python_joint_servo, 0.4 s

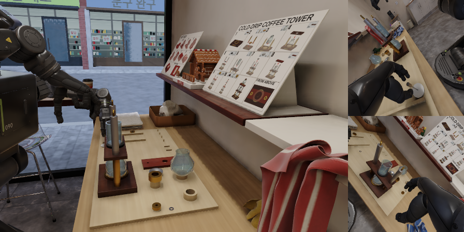R joints 143 56 -104 130 103 -65 42, 360 -130 1093, 0 0 -100, 82 57 0, 73, tips 15 3 124, 24 91 125, 6 91 125, -10 41 65, -22 39 59. L joints 119 114 -122 114 121 -70 -76, 267 401 846, 5 -13 -99, -34 93 -14, 30, tips 15 -24 124, 24 -70 125, 6 -69 125, -10 -40 66, -21 -39 60. Torso joints 236. Base. Camera 642 -770 1281, 0 96 -27, 100 1 2
right.servo_j([2.495, 0.979, -1.815, 2.270, 1.795, -1.129, 0.726])
right.gripper.move(0.073)
right.move_thumb(0.015, 0.003, 0.124)
right.move_index(0.024, 0.091, 0.125)
right.move_middle(0.006, 0.091, 0.125)
right.move_ring(-0.010, 0.041, 0.065)
right.move_little(-0.022, 0.039, 0.059)
left.servo_j([2.085, 1.984, -2.132, 1.998, 2.109, -1.216, -1.322])
left.gripper.move(0.030)
left.move_thumb(0.015, -0.024, 0.124)
left.move_index(0.024, -0.070, 0.125)
left.move_middle(0.006, -0.069, 0.125)
left.move_ring(-0.010, -0.040, 0.066)
left.move_little(-0.021, -0.039, 0.060)
torso.move(0.236)
base.move(0.000, 0.000, 0.000)

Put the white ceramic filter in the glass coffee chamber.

right.move_middle(0.006, 0.090, 0.125)
right.move_little(-0.021, 0.039, 0.059)
left.servo_j([2.085, 1.985, -2.131, 1.999, 2.109, -1.216, -1.321])
left.gripper.move(0.018)
left.move_thumb(0.015, -0.030, 0.124)
left.move_index(0.023, -0.062, 0.125)
left.move_middle(0.006, -0.063, 0.125)
